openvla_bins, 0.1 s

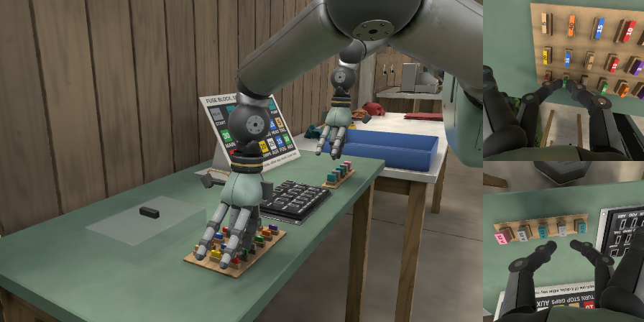R 298 -22 1160, -5 99 16, -53 11 -84, 21, tips 0 -20 145, 23 102 129, 0 18 146, -23 102 129. L 2 162 702, -5 99 16, 52 -11 85, 1, tips 0 12 145, 23 -102 129, 0 -7 147, -23 -98 133. Base. Camera 373, -1 -97 -26

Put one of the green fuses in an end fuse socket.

128 128 128 128 128 128 41 128 128 128 128 128 128 128 128 128 128 128 128 130 119 130 128 128 129 0 128 127 127 128 129 129 128 129 127 128 129 128 128 128 128
